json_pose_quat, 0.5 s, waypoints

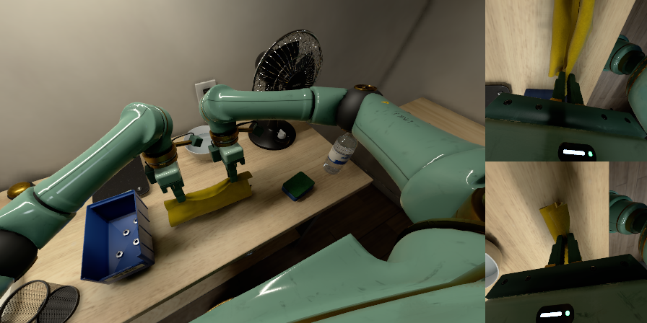R 411 -138 117, -23 0 -97, -97 0 23, 8. L 410 11 120, -23 -1 -97, -97 0 23, 6. Base. Head -25 50. Camera 115 -33 556, 58 -27 -77, -42 -91 0
{"right": {"position": [0.411, -0.138, 0.117], "rotation": [0.083, 0.702, -0.702, -0.081], "gripper": 0.008}, "left": {"position": [0.410, 0.011, 0.120], "rotation": [0.083, 0.704, -0.701, -0.078], "gripper": 0.006}, "base": [0.000, 0.000, 0.000], "head": [-0.437, 0.871]}

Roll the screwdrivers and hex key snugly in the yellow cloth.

{"right": {"position": [0.420, -0.138, 0.119], "rotation": [0.086, 0.702, -0.702, -0.085], "gripper": 0.007}, "left": {"position": [0.418, 0.011, 0.121], "rotation": [0.084, 0.704, -0.700, -0.082], "gripper": 0.007}}
